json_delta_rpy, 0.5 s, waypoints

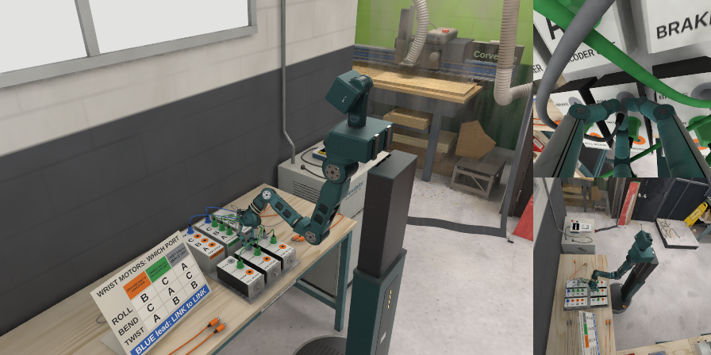R 454 111 110, -6 27 -96, -73 -67 -14, 10, tips 0 -12 152, 12 7 153, -11 7 152. Base. Camera -559 1183 1252, 56 -67 -48, -78 -63 -2

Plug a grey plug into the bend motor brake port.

{"arm": {"position": {"x": -0.1, "y": 1.1, "z": -6.7}, "rotation": {"roll": -0.1, "pitch": 0.1, "yaw": 0.0}, "grip": 0.00, "thumb": {"thumb_x": 0.0, "thumb_y": 16.6, "thumb_z": -8.9}, "index": {"index_x": -20.9, "index_y": -11.9, "index_z": -13.8}, "middle": {"middle_x": 19.7, "middle_y": -11.8, "middle_z": -12.8}}, "base": {"forward": -0.1, "left": 0.0, "turn_left": 0.0}}
